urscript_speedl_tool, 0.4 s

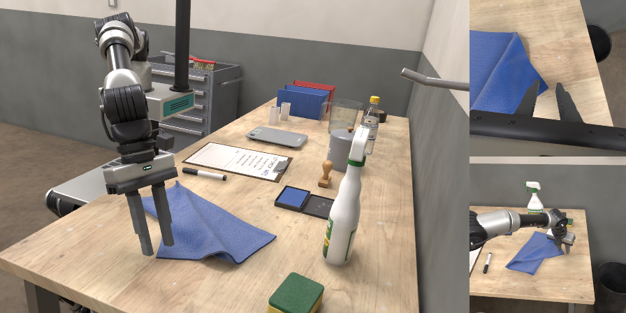R -117 430 608, 27 93 -25, -70 0 -72, 37. Camera 463, 3 36 93, 100 -8 0

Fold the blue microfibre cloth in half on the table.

speedl(in_tool([-0.005, -0.007, 0.016, 0.00, 0.00, 0.00]), a=5)
rq_move(199)
